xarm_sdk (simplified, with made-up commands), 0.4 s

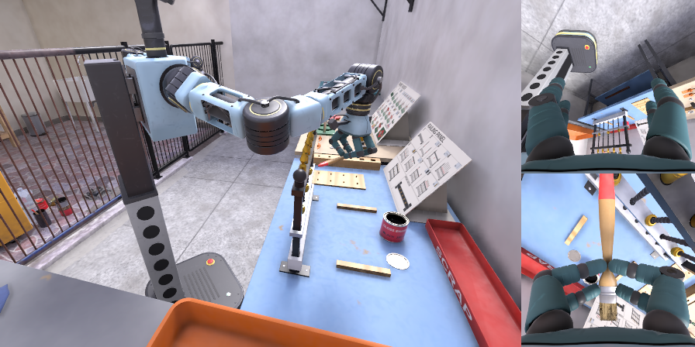R 429 -481 303, -6 1 -100, 7 100 1, 1, tips 19 -9 108, 19 8 108, -19 17 107, -19 -18 108. L 341 438 304, 1 -38 -93, 100 3 0, 112, tips 18 66 131, 19 -66 131, -19 -66 131, -19 66 131. Base. Camera -121 -921 618, 44 76 -47, 86 -52 -3
right.set_servo_cartesian([429.3, -480.7, 303.2, 179.5, -3.3, 176.1])
right.set_gripper_position(7)
right.move_thumb(18.5, -8.9, 108.3)
right.move_index(18.6, 8.2, 107.9)
right.move_middle(-18.6, 16.6, 107.1)
right.move_ring(-18.6, -17.8, 108.1)
left.set_servo_cartesian([340.7, 437.5, 304.2, -179.9, 22.2, 91.9])
left.set_gripper_position(850)
left.move_thumb(18.4, 66.1, 131.4)
left.move_index(18.6, -66.3, 131.1)
left.move_middle(-18.6, -66.0, 131.0)
left.move_ring(-18.6, 66.2, 130.9)
base.move(0.0, 0.0, 0.0)

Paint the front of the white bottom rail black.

right.set_servo_cartesian([492.0, -458.7, 273.7, 180.1, -2.7, 176.1])
right.set_gripper_position(0)
right.move_thumb(18.5, 1.0, 100.3)
right.move_index(18.6, -6.0, 93.6)
right.move_middle(-18.6, -0.9, 93.2)
right.move_ring(-18.6, -0.2, 95.3)
left.set_servo_cartesian([340.4, 438.1, 303.8, -179.9, 22.3, 91.8])
left.move_index(18.6, -66.0, 130.8)
left.move_middle(-18.6, -65.9, 131.1)
left.move_ring(-18.6, 66.1, 131.0)
base.move(0.1, -0.1, 0.0)
